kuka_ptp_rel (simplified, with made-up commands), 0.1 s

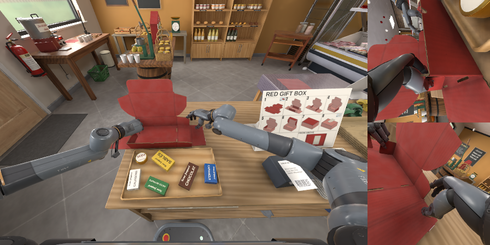R joints 44 54 -60 104 50 -33 29, 622 -64 860, 11 26 -96, 78 58 24, 54, tips 17 26 124, 29 106 123, 6 87 124, -15 79 121. L joints 20 80 -53 110 -31 -10 49, 587 254 873, 73 20 -65, -37 92 -14, 0, tips 16 -38 123, 24 -48 124, 6 -45 63, -14 -43 56. Torso joints 624. Base. Head 0 46. Camera 129 -1 1380, 70 0 -72, 0 -100 0

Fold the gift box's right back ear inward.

R: GRIP(53.7)
